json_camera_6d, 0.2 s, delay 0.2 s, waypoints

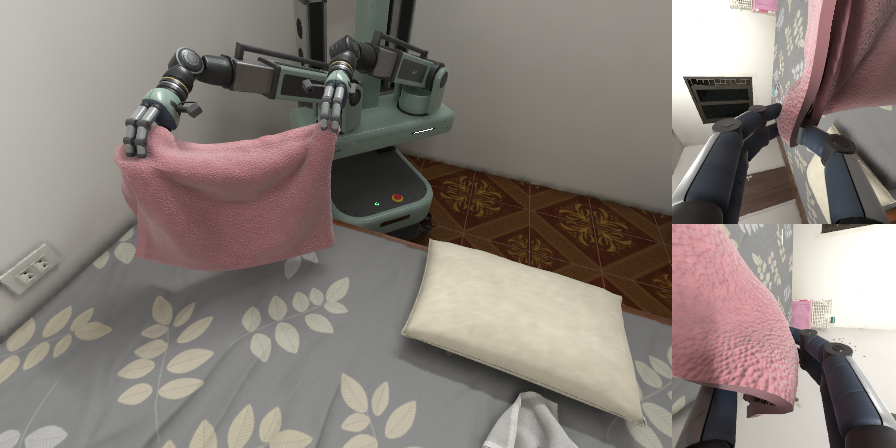R -382 -140 656, -17 89 -42, -5 -43 -90, 8, tips 0 -17 146, 12 8 148, -12 9 149. L -13 -209 726, -14 89 -43, 3 44 90, 0, tips 0 8 146, 12 -8 147, -12 -6 147. Camera 775, 1 -69 -73
{"right": {"position": [-0.382, -0.140, 0.656], "rotation": [0.984, 0.135, -0.117, -0.048, -0.434, -0.900], "gripper": 0.008, "thumb": [0.000, -0.017, 0.146], "index": [0.012, 0.008, 0.148], "middle": [-0.012, 0.009, 0.149]}, "left": {"position": [-0.013, -0.209, 0.726], "rotation": [-0.990, -0.110, 0.092, 0.034, 0.443, 0.896], "gripper": 0.000, "thumb": [0.000, 0.008, 0.146], "index": [0.012, -0.008, 0.147], "middle": [-0.012, -0.006, 0.147]}}

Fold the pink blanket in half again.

{"right": {"position": [-0.391, -0.129, 0.665], "rotation": [0.984, 0.135, -0.118, -0.048, -0.435, -0.899], "gripper": 0.000, "thumb": [0.000, -0.003, 0.141], "index": [0.012, -0.003, 0.143], "middle": [-0.012, -0.004, 0.143]}, "left": {"position": [-0.013, -0.199, 0.737], "rotation": [-0.990, -0.107, 0.092, 0.034, 0.449, 0.893], "gripper": 0.000, "thumb": [0.000, -0.022, 0.127], "index": [0.012, 0.014, 0.135], "middle": [-0.012, 0.017, 0.134]}}
